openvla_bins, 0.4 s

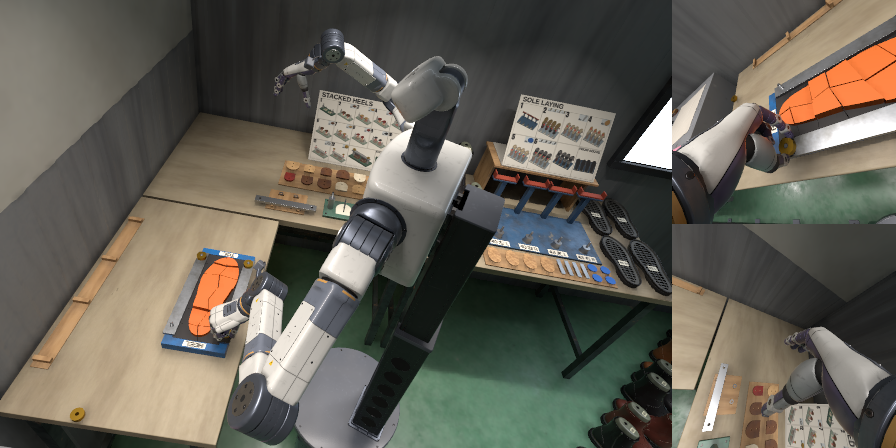R -141 -406 1329, -16 72 68, -89 -41 22, 96, tips 15 -12 123, 21 106 124, 4 106 125, -13 107 122, -28 104 102. L -298 288 1116, -16 72 68, 98 2 21, 8, tips 3 -31 124, 26 -62 126, 7 -45 70, -10 -42 62, -22 -41 56. Camera 1066, 16 -72 -68

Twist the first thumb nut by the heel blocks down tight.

128 128 128 128 128 128 255 128 128 128 128 128 128 128 128 128 128 128 128 128 128 128 128 128 128 128 128 128 15 120 137 130 135 119 131 128 128 128 128 128 128 128 128 128
